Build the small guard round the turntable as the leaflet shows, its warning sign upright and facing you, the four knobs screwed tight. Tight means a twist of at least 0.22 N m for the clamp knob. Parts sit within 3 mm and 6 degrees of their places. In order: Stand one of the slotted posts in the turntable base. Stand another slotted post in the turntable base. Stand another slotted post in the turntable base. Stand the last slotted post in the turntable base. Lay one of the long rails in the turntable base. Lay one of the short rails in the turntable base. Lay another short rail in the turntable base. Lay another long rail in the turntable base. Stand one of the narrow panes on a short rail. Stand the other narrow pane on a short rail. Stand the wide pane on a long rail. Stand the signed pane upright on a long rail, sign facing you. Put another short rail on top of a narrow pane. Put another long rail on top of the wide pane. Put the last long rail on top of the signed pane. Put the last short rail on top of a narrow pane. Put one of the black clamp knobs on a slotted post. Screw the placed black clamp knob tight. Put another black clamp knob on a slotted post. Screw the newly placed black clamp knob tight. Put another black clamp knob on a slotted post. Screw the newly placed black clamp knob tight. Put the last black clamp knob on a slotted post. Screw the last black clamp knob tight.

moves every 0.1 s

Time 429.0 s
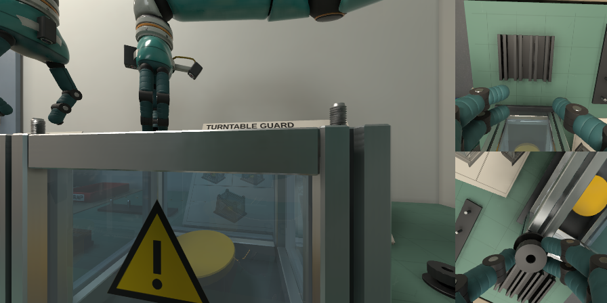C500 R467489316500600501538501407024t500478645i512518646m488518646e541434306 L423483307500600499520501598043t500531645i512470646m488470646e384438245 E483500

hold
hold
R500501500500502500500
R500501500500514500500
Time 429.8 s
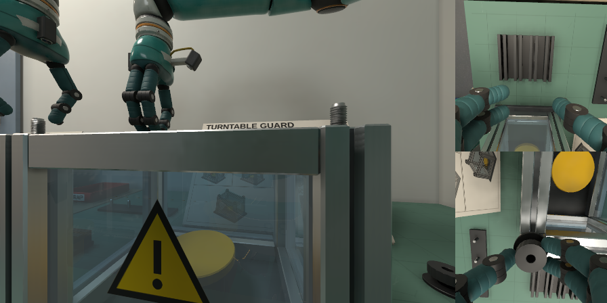C500 R467489316500600501487501401024t500478645i512518646m488518646e541431304 L423483307500600499520501598043t500531645i512470646m488470646e384438245 E483500

R500501500500534500500
R500500500500534500500
R500500500500533500500
R500501500500533500500
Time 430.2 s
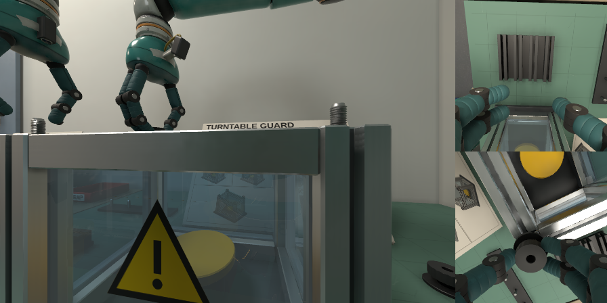C500 R467489316500600501445501416024t500478645i512518646m488518646e540429303 L423483307500600499520501598043t500531645i512470646m488470646e384438245 E483500

R500500500500534500500
R500500500500534501500
R500501500500533501500
R500500500500531500500i500496499
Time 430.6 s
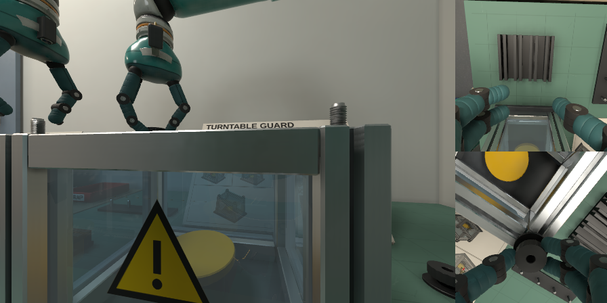C500 R467489316500600501409500459024t500478645i512518646m488518646e540426301 L423483307500600499520501598043t500531645i512470646m488470646e384438245 E483500

R500500500499529500500
R500501500500528500500
R500501500500523500500
R500500500500512500500
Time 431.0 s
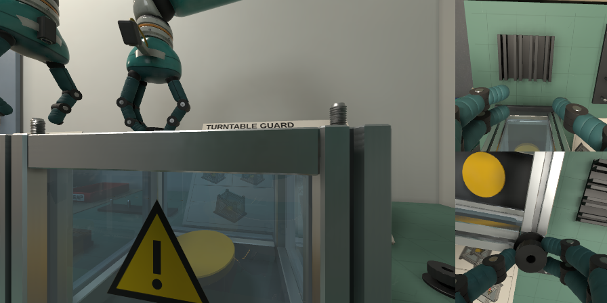C500 R467489316500600501400500498024t500478645i512518646m488518646e539424299 L423483307500600499520501598043t500531645i512470646m488470646e384438245 E483500

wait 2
Rt500504499i500497499m500497499
Rt500501500i500499500m500499500
Rt500499500i500501500m500501500
Rt500497500i500503500m500503500
Rt500496500i500504500m500504500
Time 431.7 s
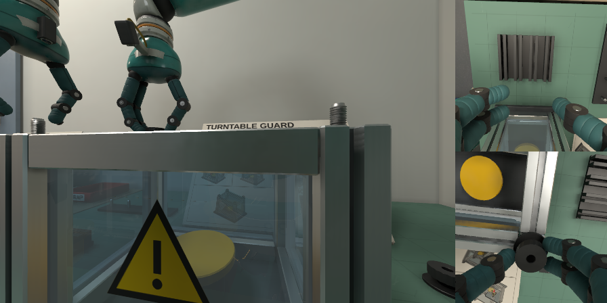C500 R467489316500600501400500501027t500476645i512520647m488519647e539423299 L423483307500600499520501598043t500531645i512470646m488470646e384438245 E483500

hold
Rt500499500i500504500m500504500
Rt500501500m500503500
Rt500501500
hold
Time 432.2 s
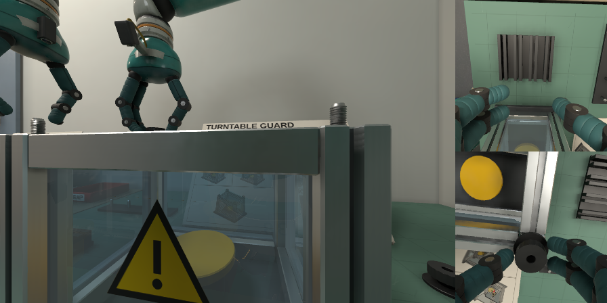C500 R467489316500600501400500501034t500474645i512525647m488525647e539423299 L423483307500600499520501598043t500531645i512470646m488470646e384438245 E483500

hold
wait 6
R500500500500495500500
R500500500500484500500
R500500500500474500500
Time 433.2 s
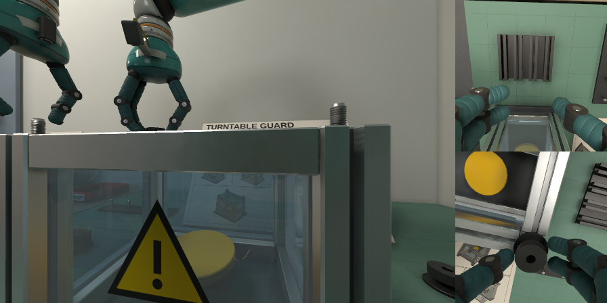C500 R467489316500600501401500485034t500474645i512525647m488525647e539424300 L423483307500600499520501598043t500531645i512470646m488470646e384438245 E483500

R500500500500470500500
R500500500500469500500
R500500500500469500500
R500500500500470499500
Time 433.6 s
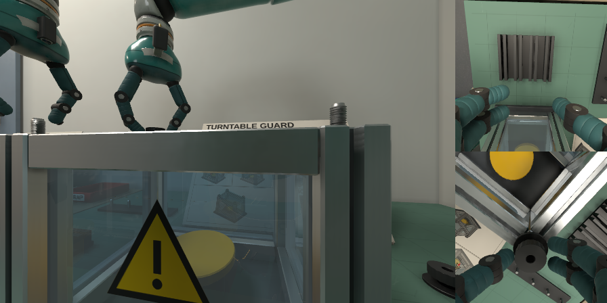C500 R467489316500600501419500442034t500474645i512525647m488525647e540427302 L423483307500600499520501598043t500531645i512470646m488470646e384438245 E483500

R500500500500470499500
R500501500500469500500
R501501500500469500500
R500500500500470500500
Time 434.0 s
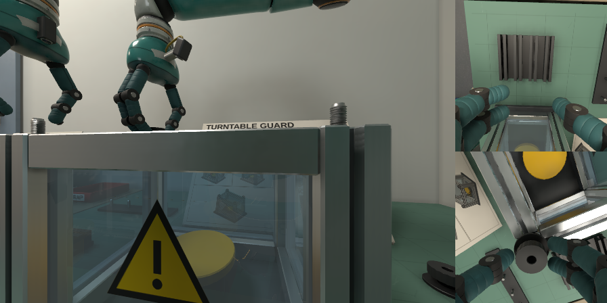C500 R467489316500600501454501411034t500474645i512525647m488525647e541430304 L423483307500600499520501598043t500531645i512470646m488470646e384438245 E483500

R499500500500470500500
R500500500500469500500
R500500500500469500500
R500500500500470500500
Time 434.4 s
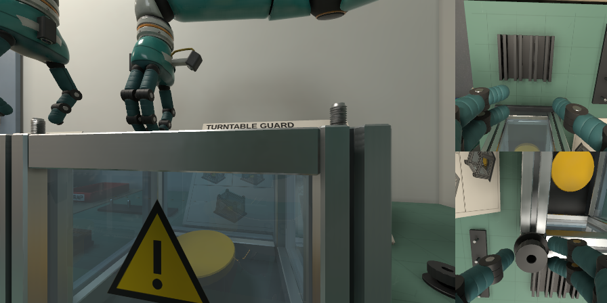C500 R467489316500600501493501400034t500474645i512525647m488525647e541433305 L423483307500600499520501598043t500531645i512470646m488470646e384438245 E483500

R500500500500470500500
R500500500501469500500
R500500500501469500500
R500500499500470499500
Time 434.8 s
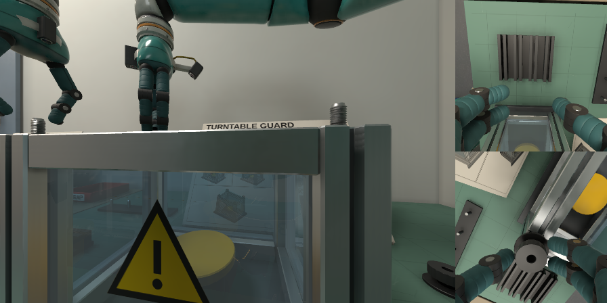C500 R467489316500600501543501410034t500474645i512525647m488525647e541436307 L423483307500600499520501598043t500531645i512470646m488470646e384438245 E483500

R500500500500470499500
R499500500500469500500
R500500500500469500500
R500500500500470500500
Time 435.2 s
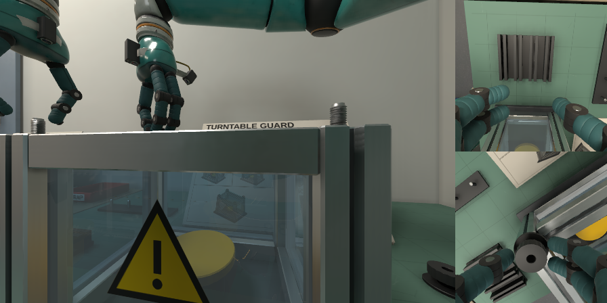C500 R467489316500600501579501439034t500474645i512525647m488525647e541438308 L423483307500600499520501598043t500531645i512470646m488470646e384438245 E483500

R500500500500470500500
R500500500500470500500
R500501500500469500500
R500500500500469500500
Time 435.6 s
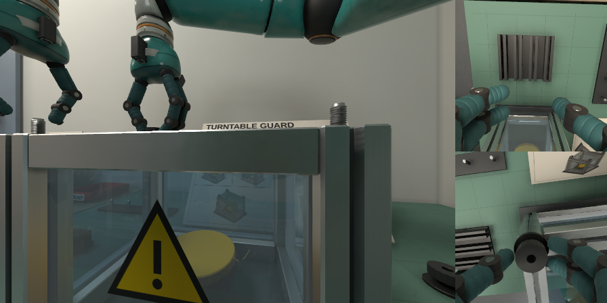C500 R467489316499600501598501481034t500474645i512525647m488525647e541441309 L423483307500600499520501598043t500531645i512470646m488470646e384438245 E483500

R500500500500474500500
R500500500500486500500
hold
hold
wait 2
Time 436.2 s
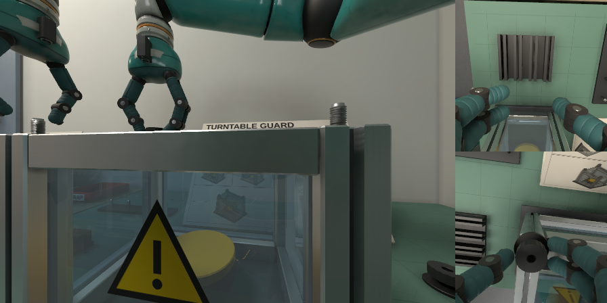C500 R467489316499600500600501499034t500474645i512525647m488525647e540442310 L423483307500600499520501598043t500531645i512470646m488470646e384438245 E483500

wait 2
Rt500505500i500495500m500495500
hold
Rt500505500i500495500m500495500
Rt500499500i500495500m500495500
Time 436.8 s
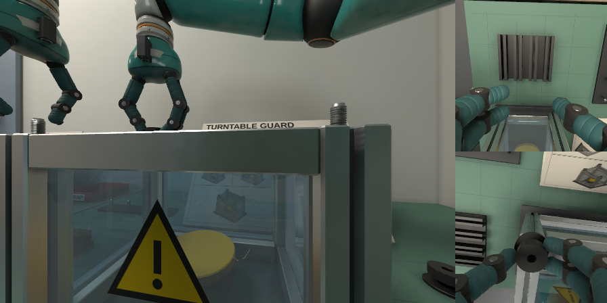C500 R467489316499600500600501499026t500477646i512521647m488520647e541442310 L423483307500600499520501598043t500531645i512470646m488470646e384438245 E483500

R501500500t500499500i500495500m500495500
Rt500503499i500498499m500498499
Rt500508498i500497498m500497498
Rt500509497i500496498m500496498
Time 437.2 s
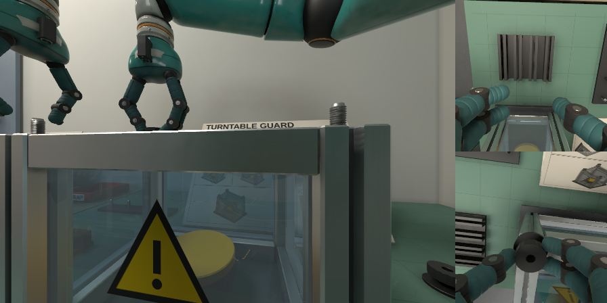C500 R467489316499600500600501499025t500477646i512519646m488519646e541442310 L423483307500600499520501598043t500531645i512470646m488470646e384438245 E483500

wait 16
R500500500
hold
hold
R500500500500506500500
R500500500500522500500
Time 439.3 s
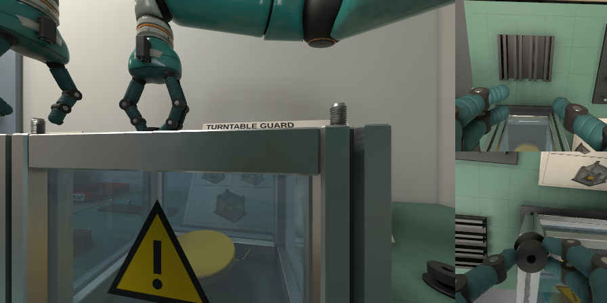C500 R467489316499600500600501491024t500478645i512519646m488519646e541442310 L423483307500600499520501598043t500531645i512470646m488470646e384438245 E483500

R500500500500534500500
R500500500500539500500
R500499500500540500500
R500500500500540500500
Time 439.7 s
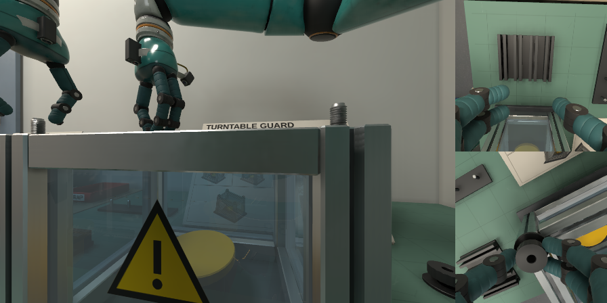C500 R467489316500600501578501437024t500478645i512519646m488519646e540440309 L423483307500600499520501598043t500531645i512470646m488470646e384438245 E483500

R500500500500539500500
R500500500500539500500
R500500500500540501500
R500500500500488500500
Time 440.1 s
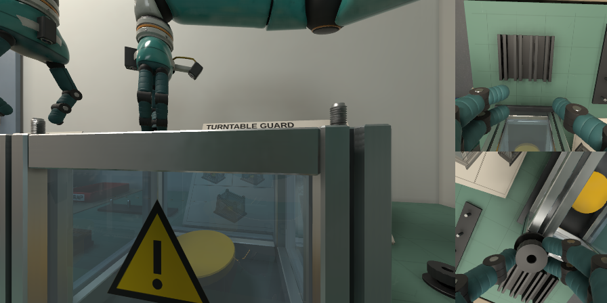C500 R467489316500600501538501408024t500478645i512519646m488519646e541438308 L423483307500600499520501598043t500531645i512470646m488470646e384438245 E483500

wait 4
Rt500504499i500497499m500497499
Rt500501500i500499500m500499500
Rt500499500i500501500m500501500
Rt500497500i500503500m500503500
Rt500497500i500504500m500504500
hold
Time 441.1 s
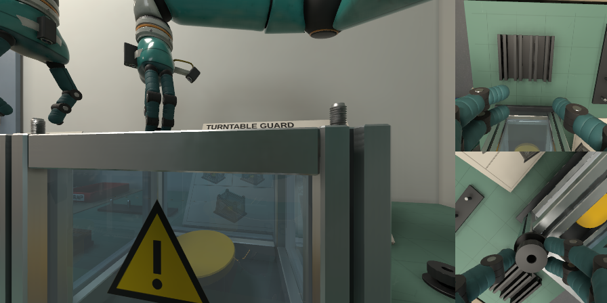C500 R467489316500600501559501419030t500475645i512523647m488522646e540439308 L423483307500600499520501598043t500531645i512470646m488470646e384438245 E483500

Rt500499500i500503500m500503500
Rm500502500
Rm500502500
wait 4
Rt500499500
hold
hold
hold
R500500500500495500500
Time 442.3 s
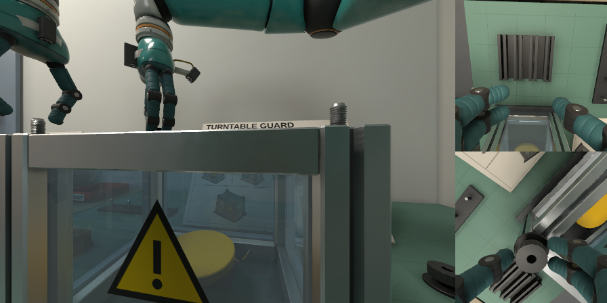C500 R467489316500600501560501420034t500474645i512525647m488525647e540439308 L423483307500600499520501598043t500531645i512470646m488470646e384438245 E483500

R500500500500483500500
R500500500500473500500
R500500500500470500500
R500500500500470500500
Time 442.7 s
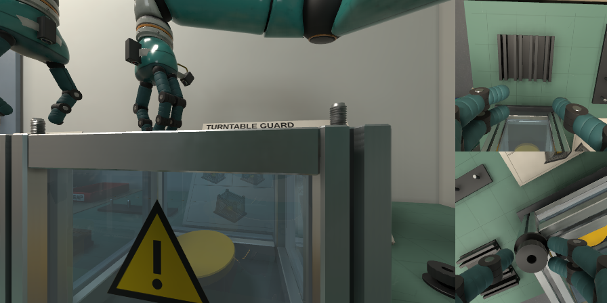C500 R467489316500600501586501448034t500474645i512525647m488525647e540441309 L423483307500600499520501598043t500531645i512470646m488470646e384438245 E483500

R501500500500470499500
R501500500500474499500
R500501500500486500500
hold
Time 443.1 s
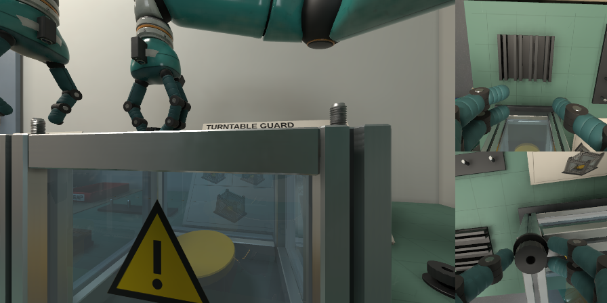C500 R467489316500600501597500476034t500473645i512525647m488525647e540443310 L423483307500600499520501598043t500531645i512470646m488470646e384438245 E483500

hold
R500499499500500500500
hold
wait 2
Rt500505500i500495500m500495500
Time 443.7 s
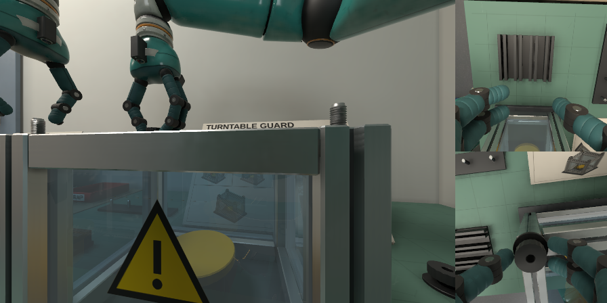C500 R467489316500600501597500476034t500474645i512525647m488525647e540442310 L423483307500600499520501598043t500531645i512470646m488470646e384438245 E483500

hold
Rt500505500i500495500m500495500
Rt500499500i500495500m500495500
R500500500i500498500m500495500
Rt500502500i500499500m500499500
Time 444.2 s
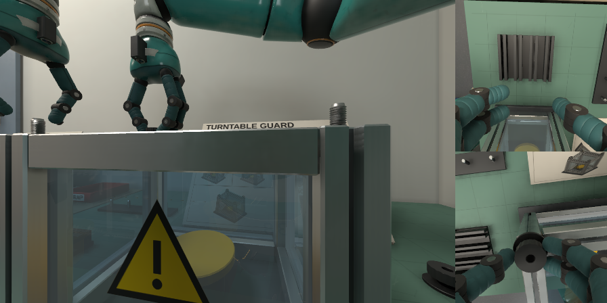C500 R467489316500600501597500476027t500475646i512520647m488519647e540442310 L423483307500600499520501598043t500531645i512470646m488470646e384438245 E483500

Rt500506499i500497499m500498499
Rt500507498m500497498
hold
Rt500506498i500496499m500496499
hold
hold
hold
Rt500507499
Ri500495499
Rt500507498
hold
Rm500495499
hold
Ri500495498
Rt500507498
Rm500495498
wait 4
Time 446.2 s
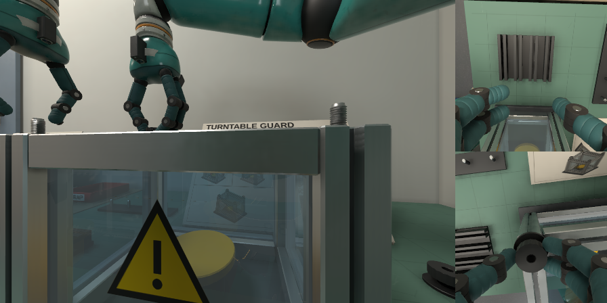C500 R467489316500600501597500476025t500477646i512520647m488519646e540442310 L423483307500600499520501598043t500531645i512470646m488470646e384438245 E483500

R500500500500502500500
R500500500500506500500
R500500500500509500500
R500500500500510500500
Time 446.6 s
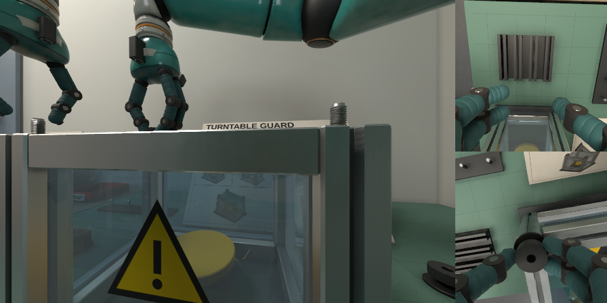C500 R467489316500600501595500469025t500477646i512519646m488519646e540442309 L423483307500600499520501598043t500531645i512470646m488470646e384438245 E483500

R500500500500511500500
R500500500500511500500
R500500500500511500500
R500500500500511500500
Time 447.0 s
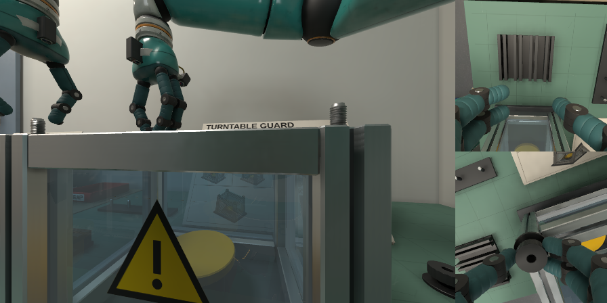C500 R467489316500600501588500453025t500478646i512519646m488519646e540442309 L423483307500600499520501598043t500531645i512470646m488470646e384438245 E483500

R500500500500511500500
R500500500500511500500
R500500500500510500500
R500500500500510500500
